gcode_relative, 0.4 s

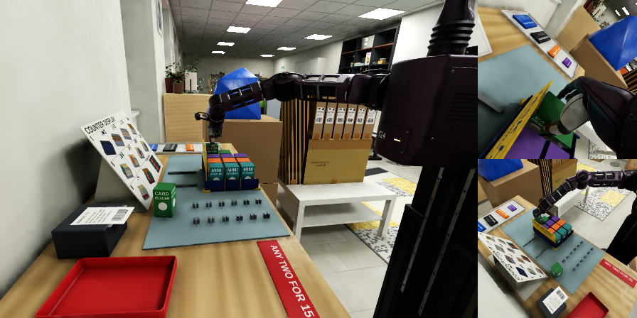R 615 -438 135, 0 2 -100, 24 -97 -2, 31, tips 12 9 105, 12 68 105, 5 38 53, -9 36 47, -18 35 42. Base. Camera 462 544 386, 3 -95 -30, -100 -4 4

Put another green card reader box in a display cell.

G91 G1 X0.3 Y-1.3 Z-9.8 A0.8 B0.5 C0.0 S16.2
